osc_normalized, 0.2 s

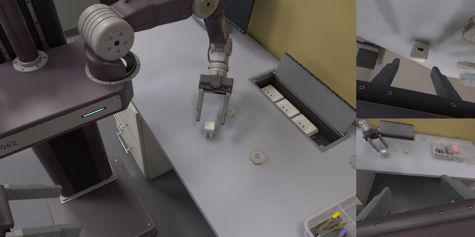R 392 -45 1054, 9 83 -55, 94 11 32, 110. L 185 443 811, 68 -57 -46, 64 77 -1, 70. Camera 708 22 1620, -55 31 -77, 49 87 0

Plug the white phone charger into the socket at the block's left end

[0.000, 0.000, 0.000, 0.000, 0.000, 0.000, -1.00, 0.012, -0.011, -0.119, 0.000, 0.000, 0.000, -0.27]
